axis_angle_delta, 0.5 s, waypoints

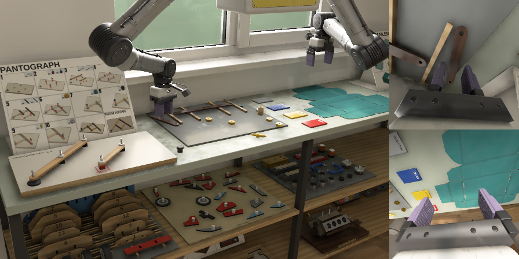R 164 -447 189, 0 0 -100, 0 -100 0, 94. L 246 262 48, 1 0 -100, -34 94 0, 35. Base. Camera -1130 929 600, 80 -47 -38, -50 -87 2

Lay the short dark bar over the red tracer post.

right position: 0.0 0.0 0.0
left position: -0.2 -0.1 -2.5; rotation: -0.05 -0.18 -0.98 0.1
base: 0.0 0.0 0.0
